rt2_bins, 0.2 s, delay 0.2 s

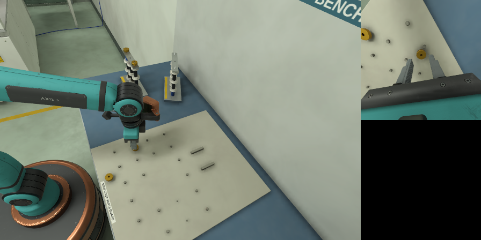R 491 -254 65, 0 0 -100, 59 81 0, 39. Base. Camera 304 -654 701, 48 45 -75, 76 -64 10

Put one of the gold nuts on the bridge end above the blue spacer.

0 128 128 114 128 128 128 166 128 128 128
